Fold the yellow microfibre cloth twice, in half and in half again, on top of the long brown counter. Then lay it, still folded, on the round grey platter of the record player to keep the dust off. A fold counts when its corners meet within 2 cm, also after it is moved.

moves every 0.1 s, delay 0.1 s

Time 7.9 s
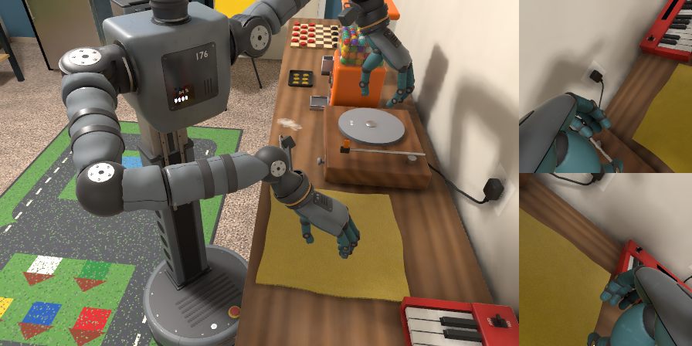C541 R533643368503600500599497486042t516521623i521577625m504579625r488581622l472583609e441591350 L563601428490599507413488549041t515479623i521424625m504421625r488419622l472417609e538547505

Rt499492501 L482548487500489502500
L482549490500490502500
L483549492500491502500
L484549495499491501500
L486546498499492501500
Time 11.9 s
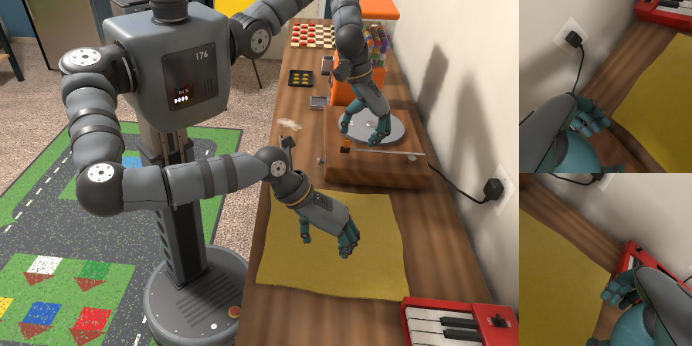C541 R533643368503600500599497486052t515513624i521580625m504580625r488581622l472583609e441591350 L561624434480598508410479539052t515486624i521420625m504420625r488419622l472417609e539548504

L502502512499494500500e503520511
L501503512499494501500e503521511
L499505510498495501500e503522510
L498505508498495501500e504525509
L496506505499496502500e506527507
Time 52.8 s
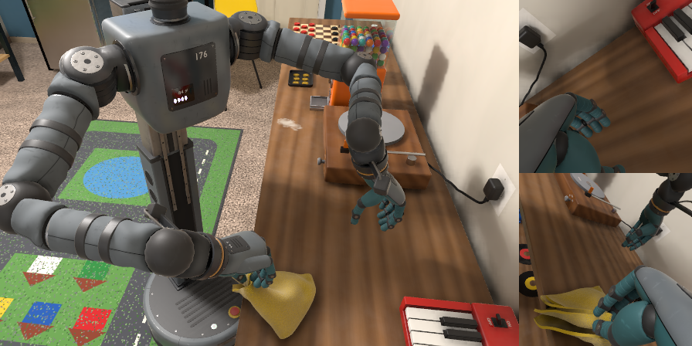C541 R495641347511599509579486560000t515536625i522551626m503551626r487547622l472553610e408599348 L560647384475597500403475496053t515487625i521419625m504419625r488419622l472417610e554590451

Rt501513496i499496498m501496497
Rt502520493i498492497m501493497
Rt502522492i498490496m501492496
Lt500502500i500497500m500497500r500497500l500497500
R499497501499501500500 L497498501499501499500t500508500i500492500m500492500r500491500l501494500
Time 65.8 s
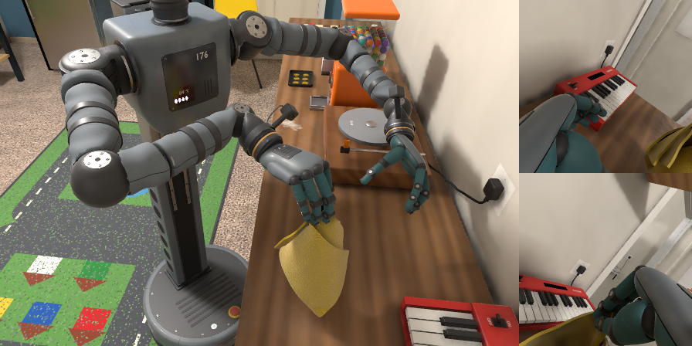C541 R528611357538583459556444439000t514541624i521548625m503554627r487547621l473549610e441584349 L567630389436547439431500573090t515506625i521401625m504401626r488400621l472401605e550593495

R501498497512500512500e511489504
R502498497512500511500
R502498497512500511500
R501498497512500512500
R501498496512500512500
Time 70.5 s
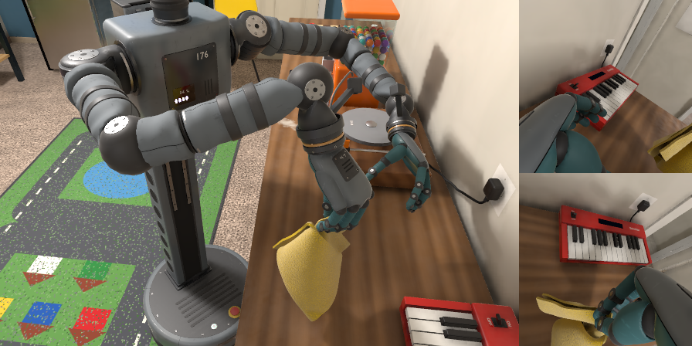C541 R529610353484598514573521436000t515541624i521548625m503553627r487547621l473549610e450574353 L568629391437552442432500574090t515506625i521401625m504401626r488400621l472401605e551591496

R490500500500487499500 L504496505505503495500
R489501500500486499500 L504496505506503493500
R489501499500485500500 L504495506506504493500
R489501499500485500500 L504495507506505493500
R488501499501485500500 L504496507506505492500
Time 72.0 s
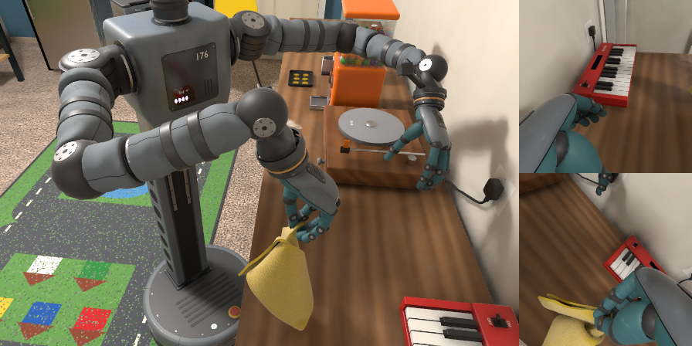C541 R515611350479598497597521515000t515542624i521549625m503553627r487547621l473549610e436581347 L579625403457588482461500592090t515506625i521401625m504401626r488400621l472401605e554586490

R488502500500485500500e506498502 L502496508504510489500
R488502499500484500500 L501497508503511489500
R489501499500484499500 L501497508503511489500
R489502499500485500500 L501498509503511490500
R489503499500486500500 L501498509502511490500
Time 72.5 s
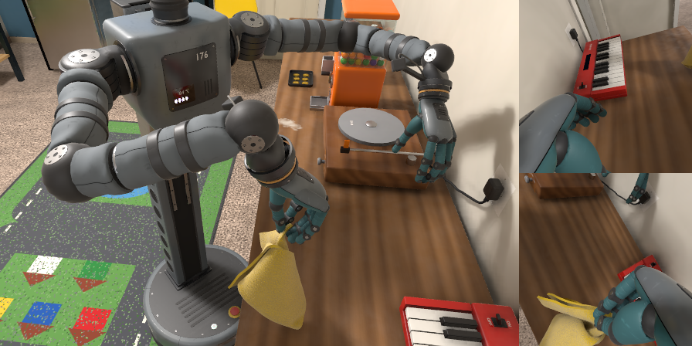C541 R509612350481598491588521543000t515542624i521550625m503553627r487547621l473549610e434581346 L582623408474596495481500598090t515506625i521401625m504401626r488400621l472401605e554584489

R490503500500487500500 L500498508501510490500
R490502500500489500500 L500498507501510491500
R491501500500490500500 L499499507500509492500
R492502500500491500500 L499499506500508493500
R493502500500492500500 L499499505500507494500
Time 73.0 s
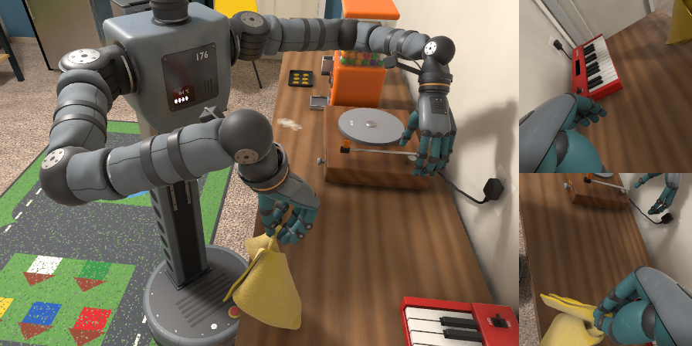C541 R505613349484598487576521561000t516542624i521550625m503553627r487547621l473549610e433582346 L584623412490599500500500600090t515506625i521401625m504401626r488400621l472401605e554584491

R494501500500493500500 L499499504500506495500
R495501501500494500500 L498500504500505496500
R495501501500496500500 L498500504500504496500
R495501500500497500500 L498500503500503497500
R496501500500497500500 L498499502500502498500
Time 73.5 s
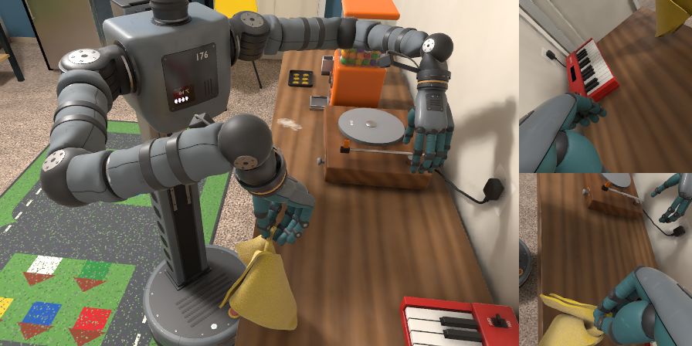C541 R504613348485598485569521569000t516542624i521550625m503553627r487547621l473549610e433582346 L585623414498600500510500599090t515506625i521401625m504401626r488400621l472401605e553583492

R497501501
hold
hold
hold
hold
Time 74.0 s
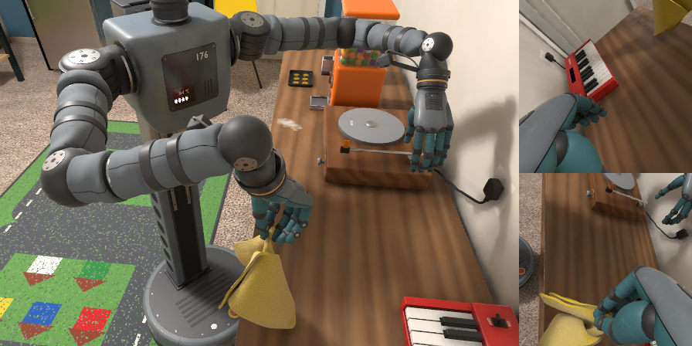C541 R503613348485598485567521571000t516542624i521550625m503553627r487547621l473549610e433583346 L585622414499600500512500599090t515506625i521401625m504401626r488400621l472401605e553583492

hold
hold
hold
hold
hold
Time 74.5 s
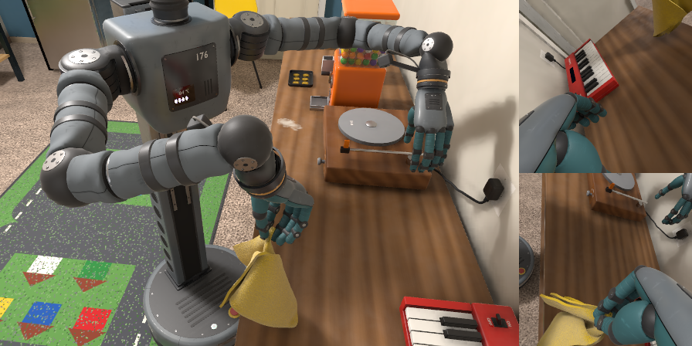C541 R503613348485598485567521571000t516542624i521550625m503553627r487547621l473549610e433583346 L585622414499600500512500599090t515506625i521401625m504401626r488400621l472401605e553583492

hold
hold
R498500500501498499500
R498500500501495499500
R498501500500491499500
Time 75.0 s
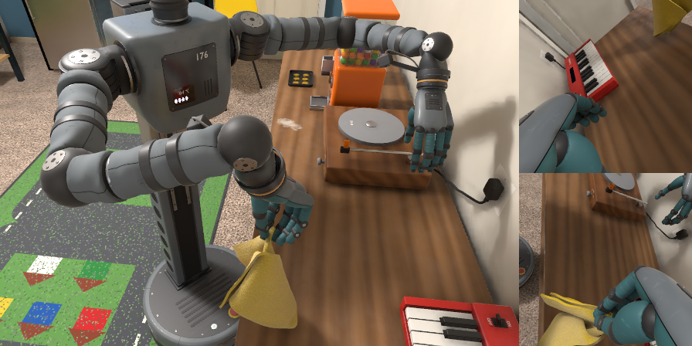C541 R503613348486598485566520572000t516542624i521550625m503553627r487547621l473549610e433583346 L585622414499600500512500599090t515506625i521401625m504401626r488400621l472401605e553583492

R498501499500488499500
R498500499501486499500
R498500499501485499500
R498501498501485500500
R498501499501486500500
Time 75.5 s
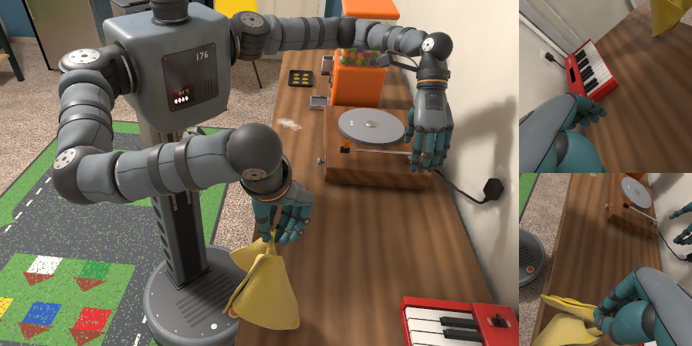C541 R504614347491598483546519587000t516542624i521550626m503553627r487547621l473549610e438582348 L585622414499600500512500599090t515506625i521401625m504401626r488400621l472401605e553583492

R498501499501486499500
R498501499500486499500
R498501499500486500500
R497501499501486500500
R497501500501487500500
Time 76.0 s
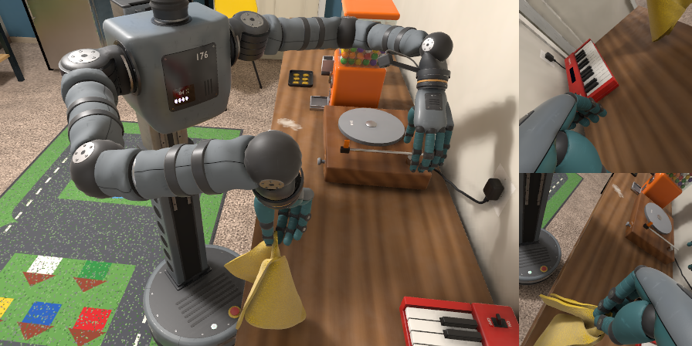C541 R505614345496598483521518596000t516542624i521550626m503553627r487547621l473549610e444580350 L585622414499600500512500599090t515506625i521401625m504401626r488400621l472401605e553583492

R497501500500490500500
R497501501500493500500e518491509
R497501502500496500500
R499503504500498499500
R500508507499499499500e513497507 Le503504491
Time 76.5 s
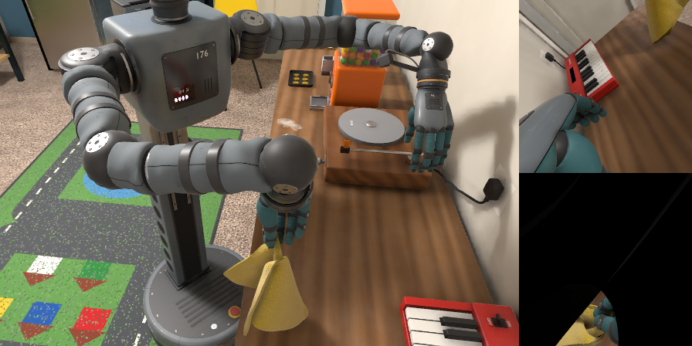C541 R505614345498599483507517598000t516543624i521550626m503553627r487547621l473549610e447578351 L585622414499600501512500599090t515506625i521401625m504401626r488400621l472401605e553583492

R502512511
R504515513498501500500
R507521516498501500500
R509524519498501500500
R510525520497502500500
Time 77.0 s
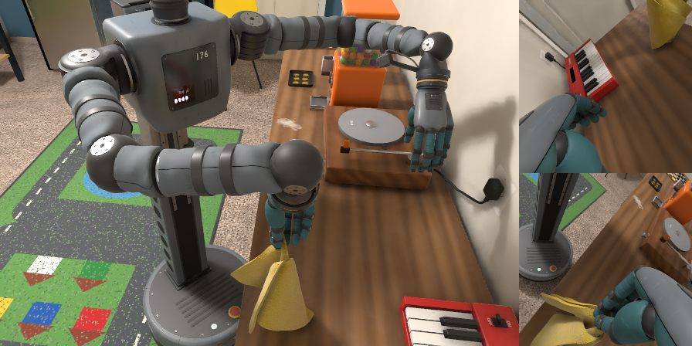C541 R509623351498598480507520598000t516543624i521550626m503552627r487547621l473549610e448582352 L585622414499600500512500599090t515506625i521401625m504401626r488400621l472401605e553583492

R511526521
R511526521498502499500
R511526521498503499500
R511525521499504500500
R511525521500504500500
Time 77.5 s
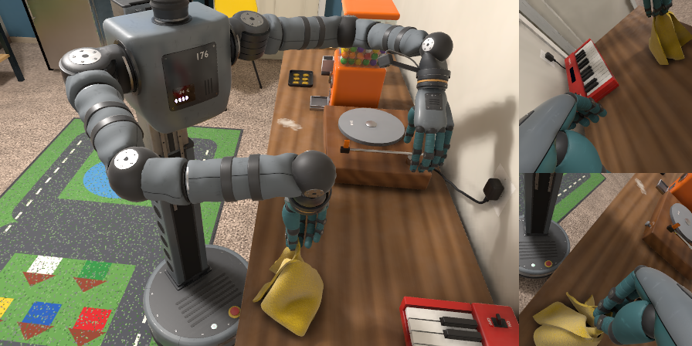C541 R517637361497597476512524596000t516542624i521550626m503552627r487547621l473549610e453590356 L585622414499600500512500599090t515506625i521401625m504401626r488400621l472401605e553583492

R511525522500504500500
R511524523499504499500
R512522522499505499500e523506521
R512522523500505500500e525501523
R513521523501506499500e525501524
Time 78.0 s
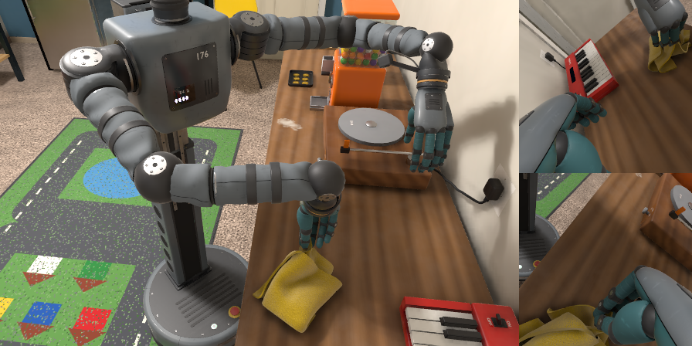C541 R526650373494597475520525595000t516542624i521550626m503553627r487547621l473549610e460595362 L585622414499600500512500599090t515506625i521401625m504401626r488400621l472401605e553583492

R513520523501506499500
R512518523501506499500
R510515523501506499500
R509512521502506499500
R507509518502506499500
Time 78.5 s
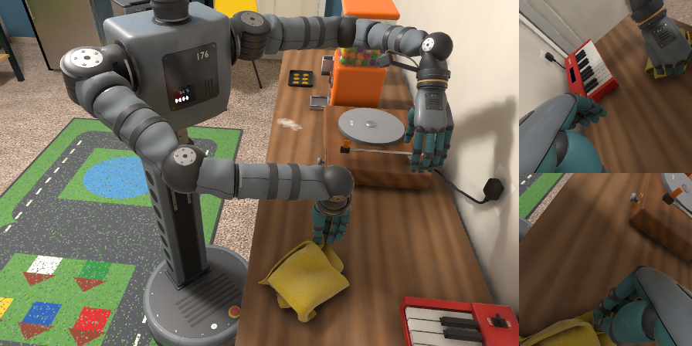C541 R535660385492597478531523592000t516542624i521550626m503553627r487547621l473549610e468598372 L585622414499600500512500599090t515506625i521401625m504401626r488400621l472401605e553583492

R505506515501505499500
R503504513501504499500
R501503511501503499500
R498501508501503499500
R496499504
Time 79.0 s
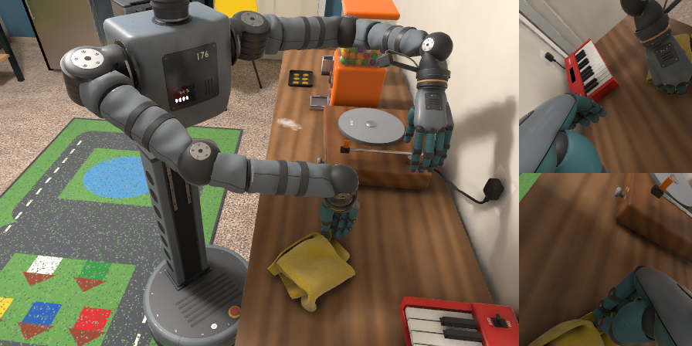C541 R540664392491598481539521590000t516542624i521550626m503553627r487547621l473549610e471600377 L585622414499600500512500599090t515506625i521401625m504401626r488400621l472401605e553583492

hold
hold
hold
R493494500
R492490499500501499500 L497499501500499500500
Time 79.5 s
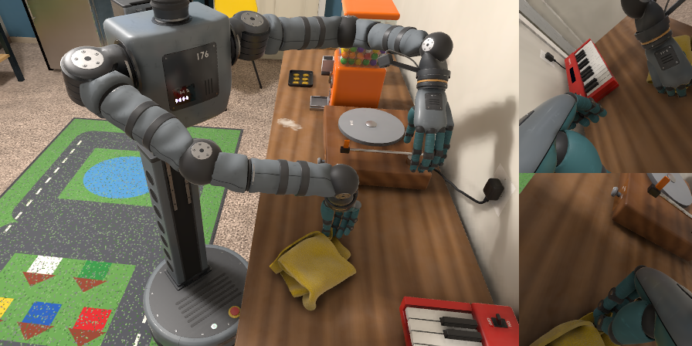C541 R540663392491598482539520590000t516542624i521550626m503553627r487547621l473549610e471600376 L585622414499600500512500599090t515506625i521401625m504401626r488400621l472401605e553583492

R491485497501503499500 L497498501500498501500
R491481495501503499500 L498497500500497502500
R490477494501504499500 L498497500500496502500
R490473492502505499500e499484492 L497496500500495503500
R489469490503507498500e498480488 L497495500500494504500
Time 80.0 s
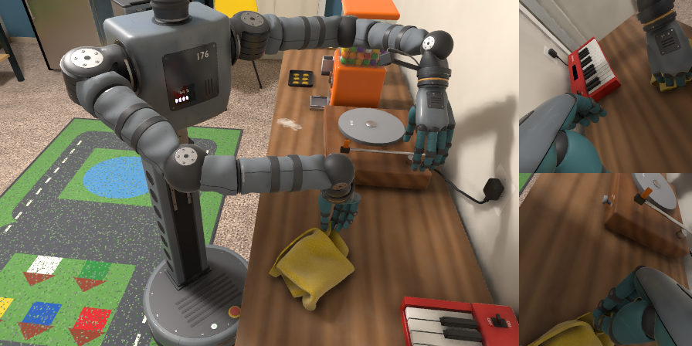C541 R537652389492598485546517587000t516542624i521550626m503553627r487547621l473549610e465595367 L585621414495600500505500600090t515506625i521401625m504401626r488400621l472401605e553583492

R489465488504509498500e494482488 L497495500500493506500
R488463487504510498500e493484489 L496496500500491507500
R488461487504512497500e490484488 L496496499499490508500
R488460486505513496500 L496496500499490509500
R489460485505514496500 L495495500499489509500
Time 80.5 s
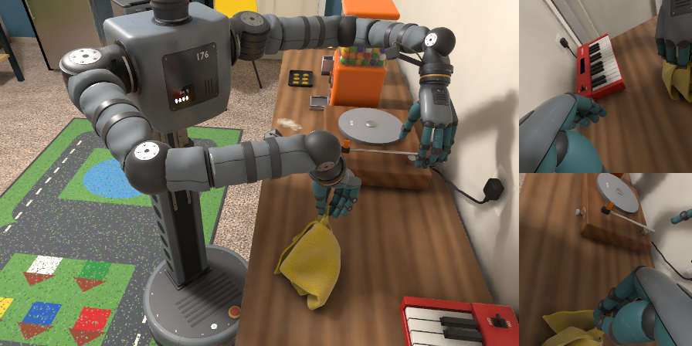C541 R532631381496600494564507577000t515542624i521550626m503553627r487547621l473549610e454586355 L584619413481598498489500599090t515506625i521401625m504401626r488400621l472401605e553582492

R489462486505515496500 L495495500498488510500
R489463487504516495500 L495497500497488510500
R490465487504516495500 L495497499497489510500
R491467487504515495500 L494497499497489510500
R491469488504515495500 L494498499496490510500
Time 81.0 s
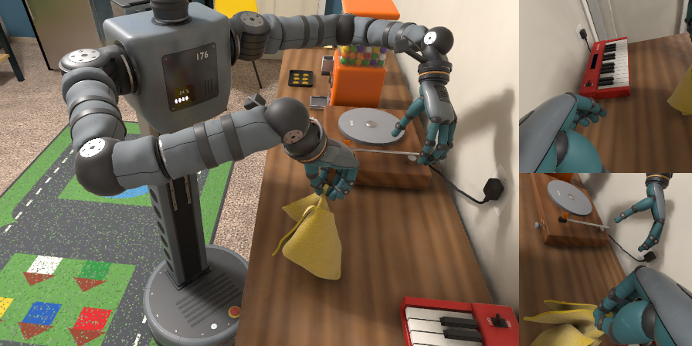C541 R528611374505600502583495555000t515542624i521550625m503554627r487547621l473549610e441579349 L582616412463592487467500594090t515506625i521401625m504401626r488400621l472401605e552582495

R491470489503516495500 L494498500496490510500
R492472489502516495500 L494498500495490509500
R492473490502516495500 L494499499495491508500
R492474491502516494500 L494499499495491508500
R493476492502516494500 L494499499495491509500
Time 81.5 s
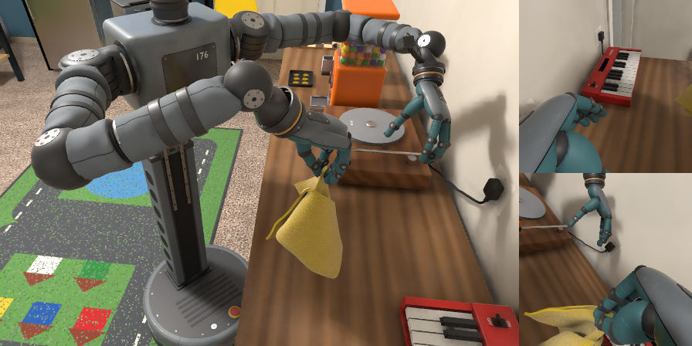C541 R525595368516599504595484527000t515542624i521550625m503554627r487547621l473549610e431574346 L579615411452583472450501587090t515506625i521401625m504401626r488400621l472401605e550581500

R493477492501515494500 L493499499495492508500
R493478493501515495500 L493500499495493507500
R494479494500516495500 L493500499495493507500
R494480494500516495500 L493500499495493507500
R495481495500516495500 L493500498495494506500
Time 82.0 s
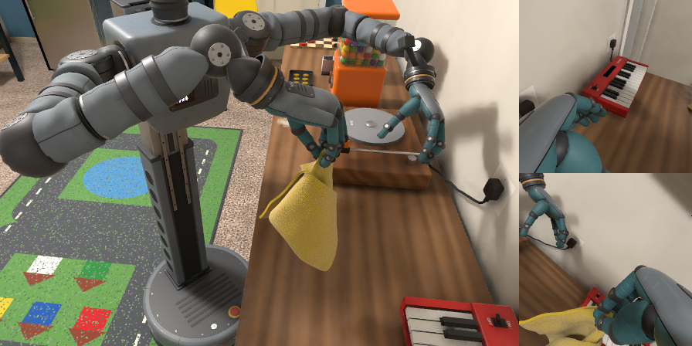C541 R523583364526597498596474497000t515542624i521550625m503554627r487547621l473549610e425567346 L577615410445572457438500579090t515506625i521401625m504401626r488400621l472401605e547580505

R495483496500515495500 L493501498495495505500
R495485497499514496500 L493501498495496505500
R496487498499513496500 L494501499496496504500
R497489499500512497500 L495501499497497504500
R497491499500511498500e513488505 L495501498497498503500
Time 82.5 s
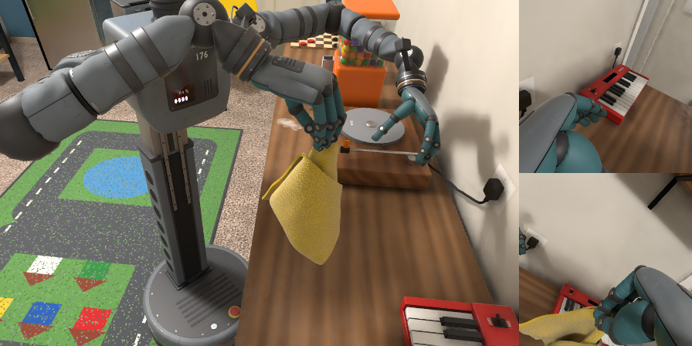C541 R522574362532594489589466471000t515542624i521550625m503554627r487547621l473549610e424562347 L574615408442562447432500573090t515506625i521401625m504401626r488400621l472401605e546579507

R497493500499509498500 L495501498498499502500
R497493500499508498500 L494501499498499502500
R497495500499507498500 L495501499
R497496501499505499500 L496501499499500501500
R498497501500504499500 L496500499499500501500
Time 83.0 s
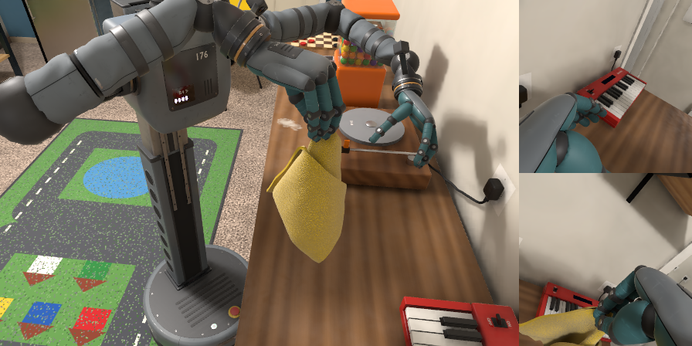C541 R522571361533593483584463461000t515542624i521550625m503554627r487547621l473549610e426557348 L573615407441559444431500573090t515506625i521401625m504401626r488400621l472401605e545579507

R498498500500503499500
L497500500
hold
hold
hold
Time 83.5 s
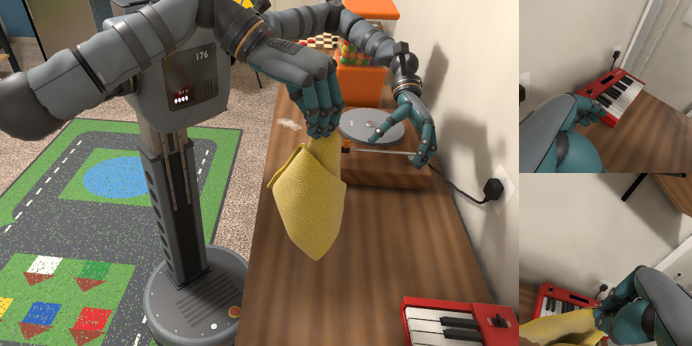C541 R522570361533593482583462458000t515542624i521550625m503554627r487547621l473549610e426557348 L573615407441558444431500573090t515506625i521401625m504401626r488400621l472401605e545579507

hold
hold
hold
hold
hold
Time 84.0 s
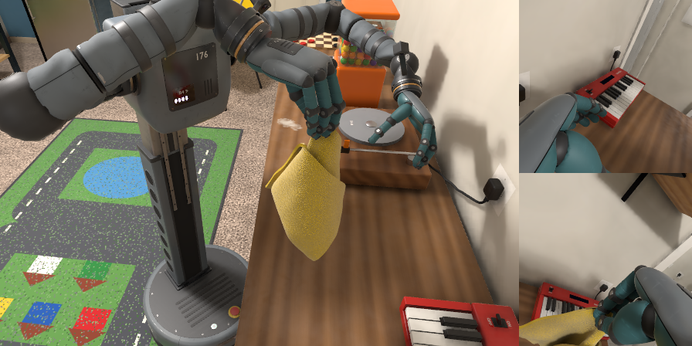C541 R522570361533593482583462459000t515542624i521550625m503554627r487547621l473549610e426557348 L573615407441558444431500573090t515506625i521401625m504401626r488400621l472401605e545579507

hold
hold
hold
hold
hold
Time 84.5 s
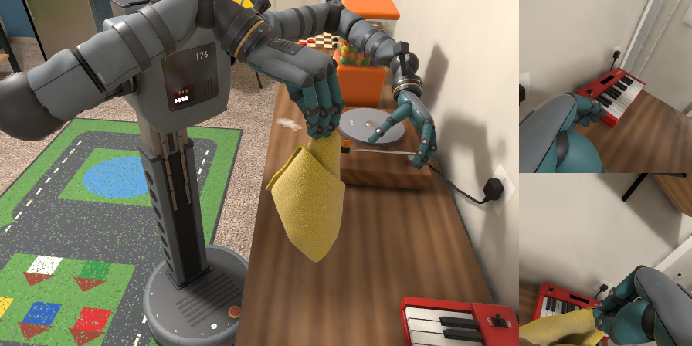C541 R522570361533593482583462459000t515542624i521550625m503554627r487547621l473549610e426557348 L573615407441558444431500573090t515506625i521401625m504401626r488400621l472401605e545579507

hold
hold
hold
hold
R501506499500503500500 L494500494499498501500t500496500i500504500m500504500r500506500l500501501
R504514496501506501500 L489499487498496502500t500491500i500510500m500509500r500511500l500506503
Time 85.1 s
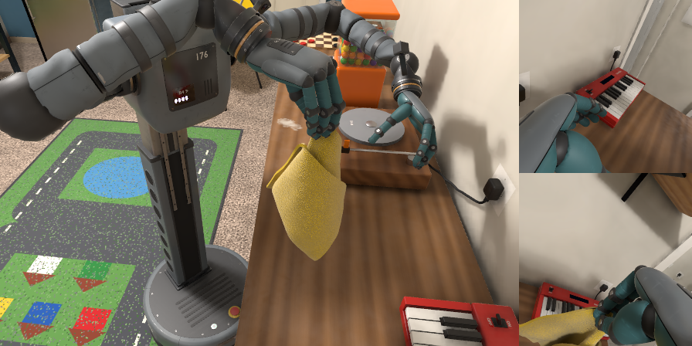C541 R522571361533593482583462458000t515542624i521550625m503554627r487547621l473549610e427557349 L573615407441558444431500572090t515505625i521401625m504401626r488400621l472401605e546579507

R507521493501509501500 L484500480498495502500t500489500i500511500m500511500r500513500l501509504
R509525491501511500500 L481500476497493502500t500490500i500510500m500511500r500506500l501510503
R510528490501512500500 L479498473497492502500t500499500i500501500m500501500r500504500l500506502
R510527491501511501500 L479498473497493502500t500492500i500504500m500502500r500503500l500503500
R508523492501509501500 L480498476497494502500t500498500i500502500m500502500l500501500
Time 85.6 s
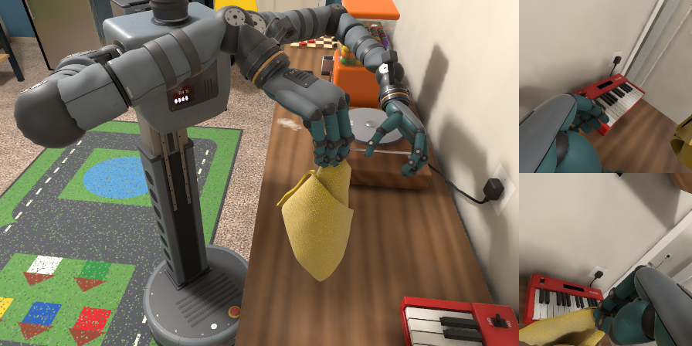C541 R528583356528594478574465442000t515542624i521549625m503554627r487547621l473549610e436561349 L564615394446552434423500564067t515494625i521413626m504412626r488413621l472412609e548581504

R506518494500508500500 L483498481498495502500
R504517495500508500500 L484499483498496502500t500498500i500502500e509505484
R504514496501506500500 L484500485498496501500t500501500i500501500
R503511496501505500500 L486500488499496501500t500496500i500503500m500502500
R500507498 L489501492t500501500i500499500m500500499
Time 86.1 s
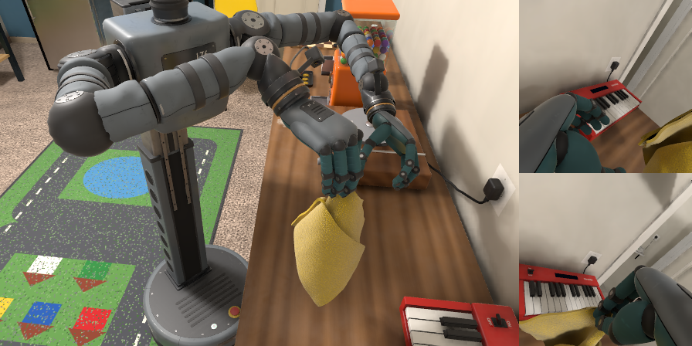C541 R532593353523594476565466432000t514542624i521549625m503554627r487547621l473549610e442564350 L558614385449547428418500558060t515490625i521416626m504415626r488415621l473413609e550583500

Li500499500
Lm500499500
hold
hold
hold
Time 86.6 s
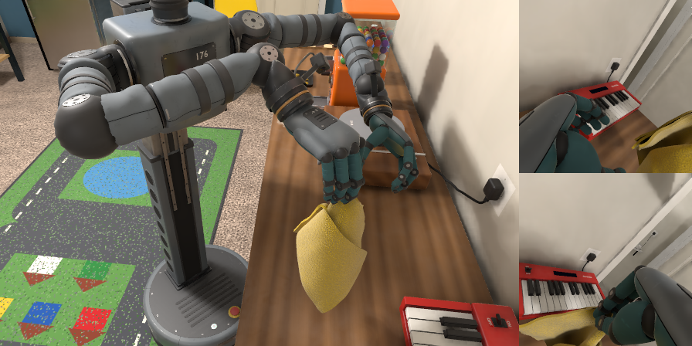C541 R532594352523594475564466431000t514542624i521549625m503554627r487547621l473549610e442565350 L557614384450547427418500557060t515491625i521416626m504415625r488415621l473413609e550583499

R498500500
L494501499
hold
hold
hold
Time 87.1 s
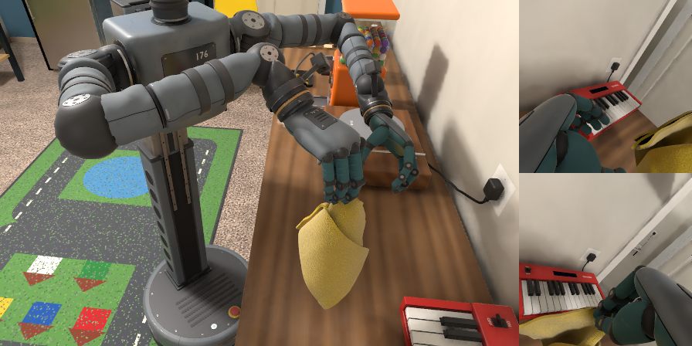C541 R533594352523594475564466431000t514542624i521549625m503554627r487547621l473549610e442565350 L557614384450547427418499557060t515491625i521416626m504415625r488415621l473413609e550583499

hold
hold
hold
hold
hold
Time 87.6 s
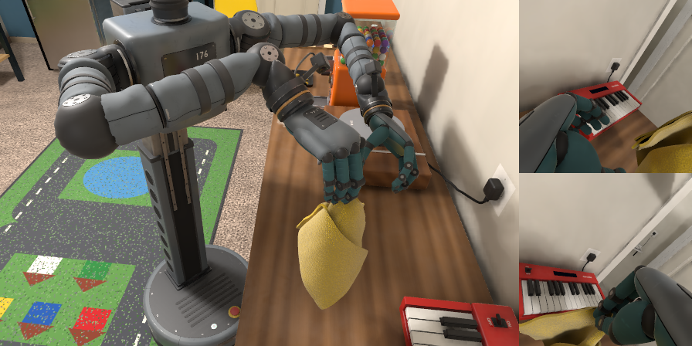C541 R533594352523594475564466431000t514542624i521549625m503554627r487547621l473549610e442565350 L557614384450547427418500557060t515491625i521416626m504415625r488415621l473413609e550583499

hold
hold
hold
hold
hold
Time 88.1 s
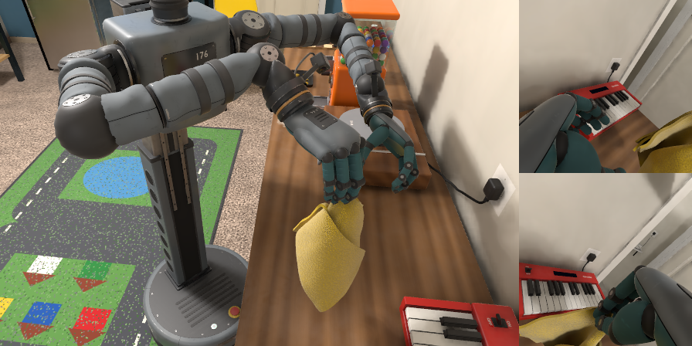C541 R533594352523594475564466431000t514542624i521549625m503554627r487547621l473549610e442565350 L557614384450547427418500557060t515491625i521416626m504415625r488415621l473413609e550583499

hold
hold
hold
hold
hold
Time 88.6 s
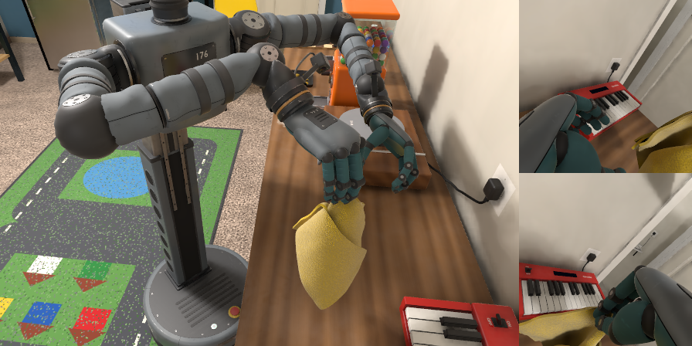C541 R533594352523594475564466431000t514542624i521549625m503554627r487547621l473549610e442565350 L557614384450547427418500557060t515491625i521416626m504415625r488415621l473413609e550583499

hold
hold
hold
hold
hold
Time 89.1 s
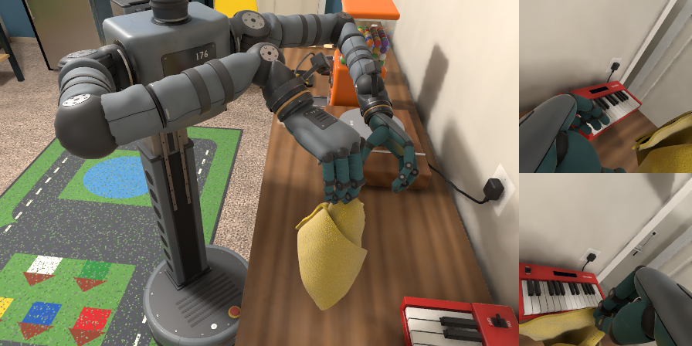C541 R533594352523594475564466431000t514542624i521549625m503554627r487547621l473549610e442565350 L557614384450547427418500557060t515491625i521416626m504415625r488415621l473413609e550583499

hold
hold
hold
hold
hold
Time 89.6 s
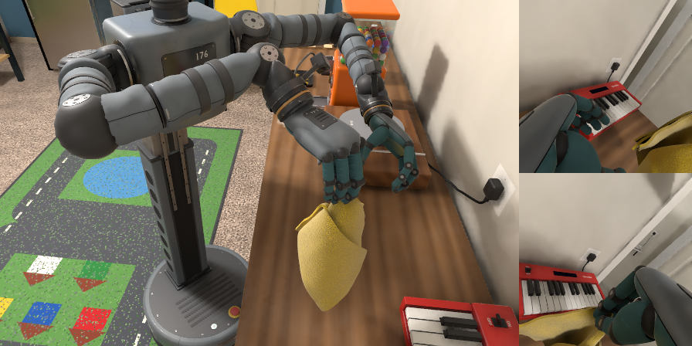C541 R533594352523594475564466431000t514542624i521549625m503554627r487547621l473549610e442565350 L557614384450547427418500557060t515491625i521416626m504415625r488415621l473413609e550583499

hold
hold
hold
hold
hold
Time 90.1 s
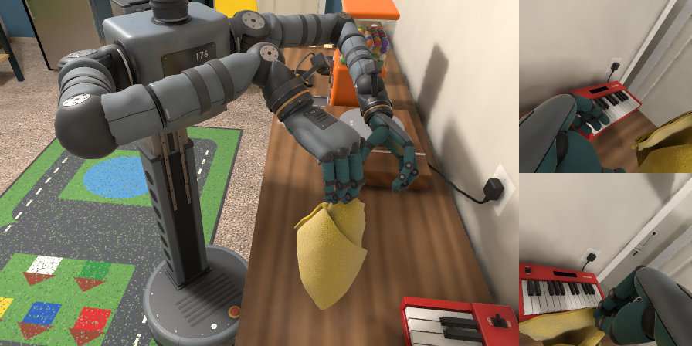C541 R533594352523594475564466431000t514542624i521549625m503554627r487547621l473549610e442565350 L557614384450547427418500557060t515491625i521416626m504415625r488415621l473413609e550583499

hold
hold
hold
hold
L490502494500499500500i500501500m500502500r500502500l500501500
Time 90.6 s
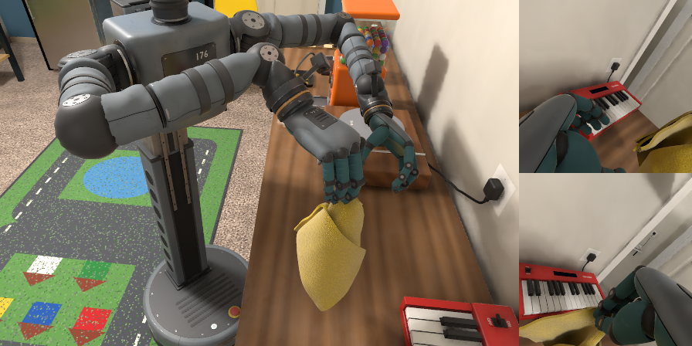C541 R533594352523594475564466431000t514542624i521549625m503554627r487547621l473549610e442565350 L557614384450547427418500557060t515491625i521416626m504415625r488415621l473413609e550583499

L486503489499498500500t500497500i500504500m500505500r500505500l500505500
L481504483499498500500m500505500
L480505480499497500500i500505500m500505500r500505500l500504500
L481505478499497500500t500496500i500504500l500503500
L482504478m500502500l500502500
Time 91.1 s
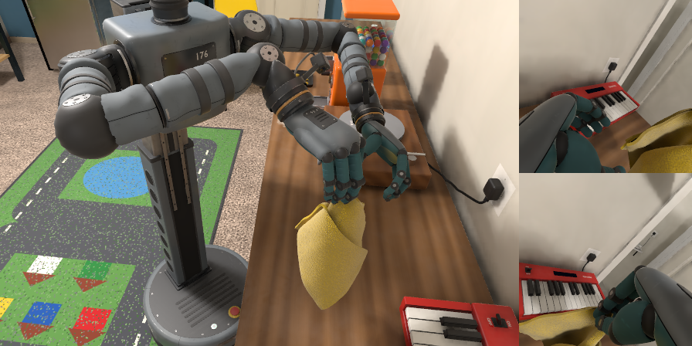C541 R532594352523594475564466431000t514542624i521549625m503554627r487547621l473549610e442565350 L551616376453546425415500553052t515488625i521421626m504421625r488421621l473419609e552591491

L483504479500499500500t500496500e505513475
Re510498505 L485504480500498500500t500496499i500503499m500502499
L488503484t500499500i500500499m500501500
L491503489i500499500
Lt500501500m500499500
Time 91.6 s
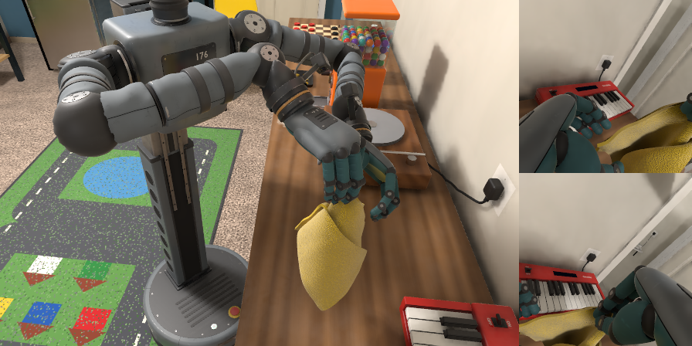C541 R533594352523594475564466431000t514542624i521549625m503554627r487547621l473549610e442564351 L544617365454545423414500551046t515484625i521423625m504423625r488422621l473420609e553598481

L497501499
hold
hold
hold
hold
L496501501
